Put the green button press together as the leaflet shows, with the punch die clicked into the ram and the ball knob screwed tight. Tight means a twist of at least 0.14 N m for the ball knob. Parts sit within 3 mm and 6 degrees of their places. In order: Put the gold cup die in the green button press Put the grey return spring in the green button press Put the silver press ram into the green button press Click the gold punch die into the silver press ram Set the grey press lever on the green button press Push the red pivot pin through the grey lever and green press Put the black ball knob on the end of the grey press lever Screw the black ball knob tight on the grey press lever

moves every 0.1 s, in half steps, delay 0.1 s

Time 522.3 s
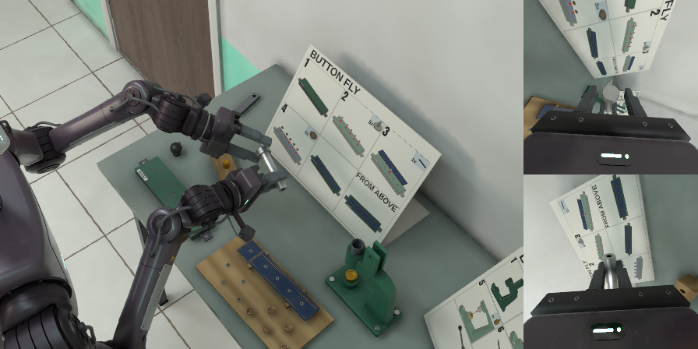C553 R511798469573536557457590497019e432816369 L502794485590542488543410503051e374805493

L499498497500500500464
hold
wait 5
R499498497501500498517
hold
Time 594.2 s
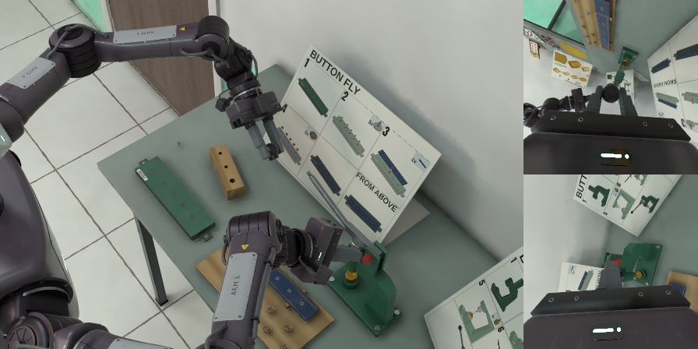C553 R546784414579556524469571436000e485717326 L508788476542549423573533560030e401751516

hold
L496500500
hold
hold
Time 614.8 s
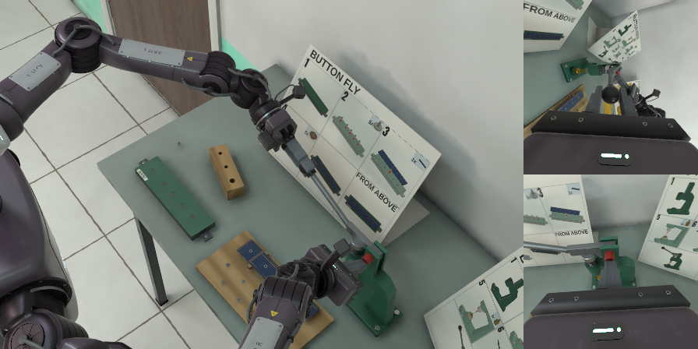C553 R549798416565557550561500421000e483732311 L525783462558535427497411455030e405744514

L497500501560536426500
L497500501559536427500
L498498499559534427500
L498498499559534427500
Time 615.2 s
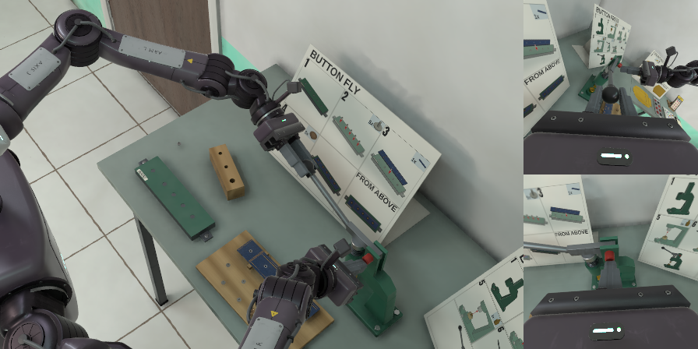C553 R549798416565557550561500421000e483732311 L525783462558535426441456432030e406739514

L500498500559536427500e515476485
L499498502556534428515
L497498501546528441508
L497498501532520458500
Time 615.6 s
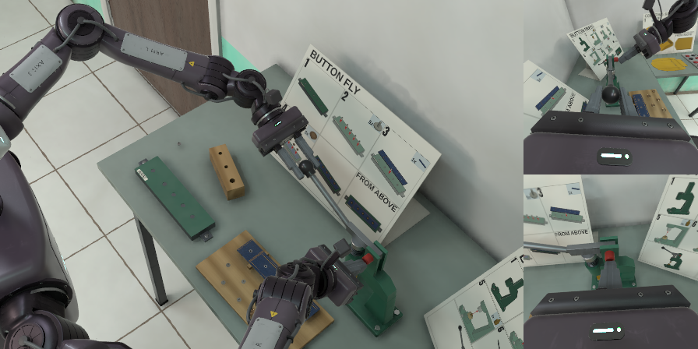C553 R549798416565558550561500421000e482733311 L525783462558535426418528450036e408733511

L497500501517510477500
hold
hold
hold
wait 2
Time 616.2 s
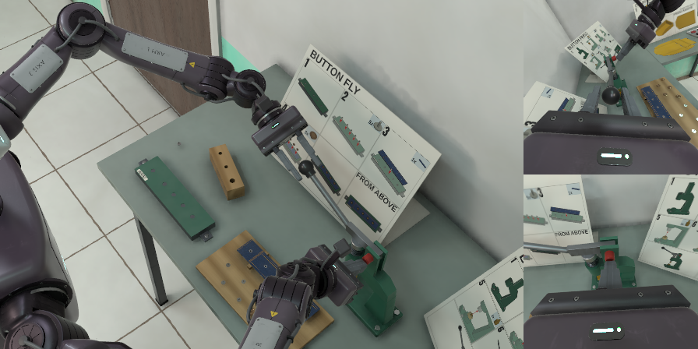C553 R549798416565557550561500421000e482733311 L525783462558535426420540456038e408732511

L497498501487492516500
L497498501474484534500
L497498501459476553500
L498498499447468567500
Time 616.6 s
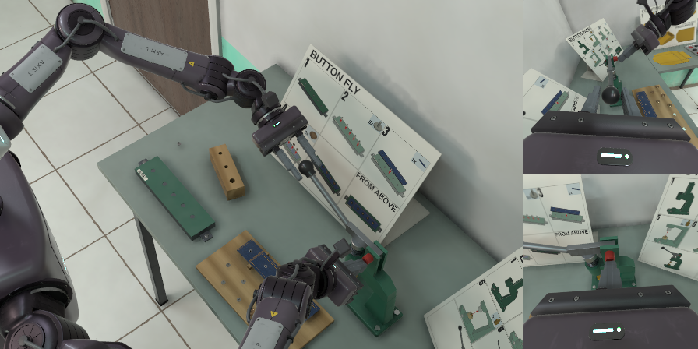C553 R549798416565557550561500421000e482733311 L525783462558535426419519445038e408733511

L497500501442464571500
L497498501442464571500e498522503
L497498501441464573500
L497498501441464573500
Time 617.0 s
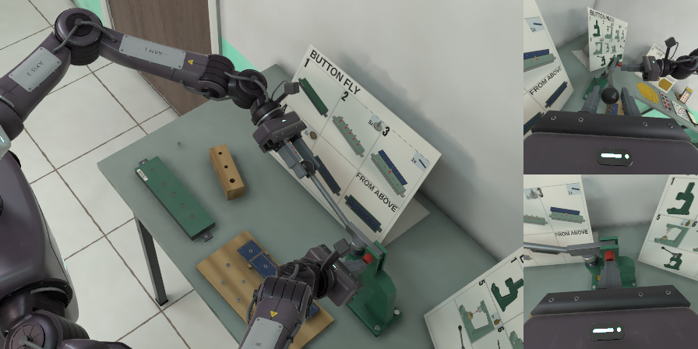C553 R549798416565557550561500421000e482733311 L525783462558535427444451433038e406738513

L497498501441464573500
L497498501441464573500
L497498501441464573500
L497498501441466573500
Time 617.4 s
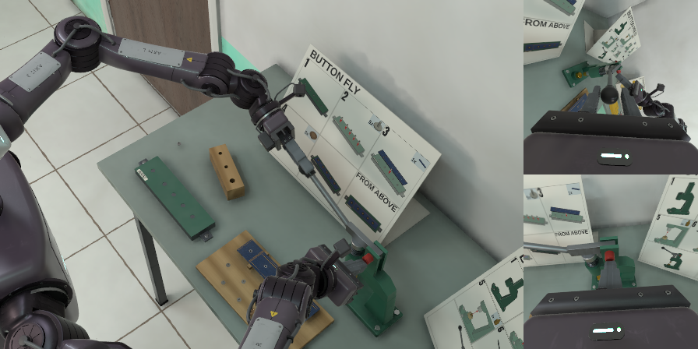C553 R549798416565557550561500421000e482733311 L525783462558535427502409458038e405744514

L497500501441466573500
L498500499441464573500
L498498499441464573500e504520493
L496498500441466573500
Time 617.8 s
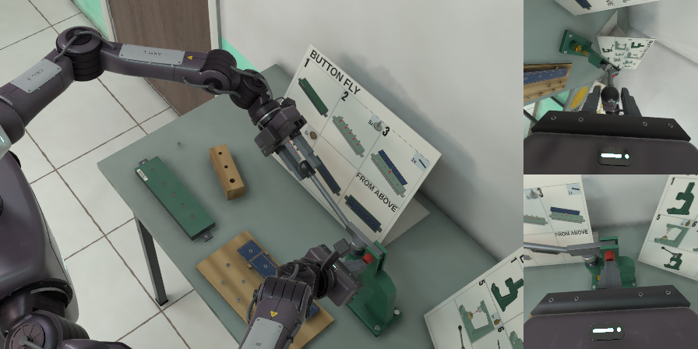C553 R549798416565557550561500421000e482733311 L525783462558535427563423513038e405751514

L497498501442464571500
L497500501441464573500
L497498498440466572500
L497498501441466573500
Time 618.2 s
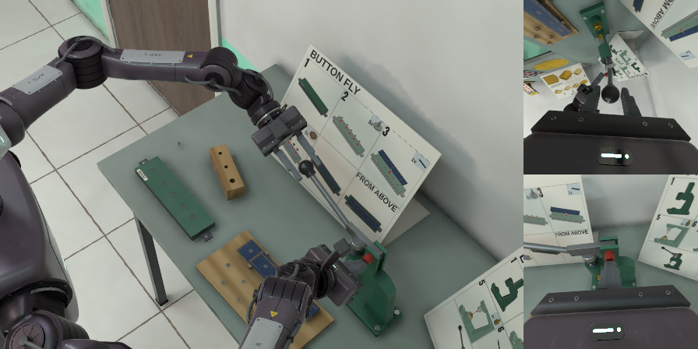C553 R549798416565557550561500421000e482733311 L525783462558535427581481556038e406757512

L497500501441466573500
L498498499443466569487
L497500501455472557500e510512490
L497498501468480542500
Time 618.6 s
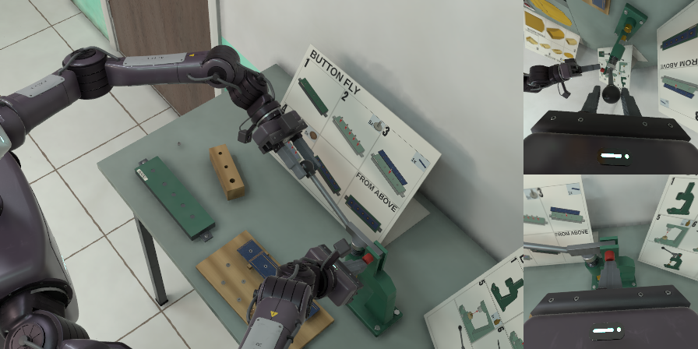C553 R549798416565557550561500421000e482733311 L525783462558535427561539568038e407761511

L496498500481490522500
hold
hold
L498498499500500500494
hold
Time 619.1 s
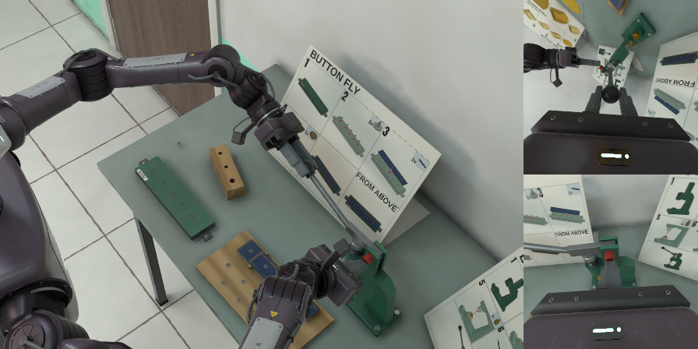C553 R549798416565557550561500421000e482733311 L525784462558536427550555567030e407763510

hold
L498498499511508483500
L498498499527518464500
L498498499542526448500
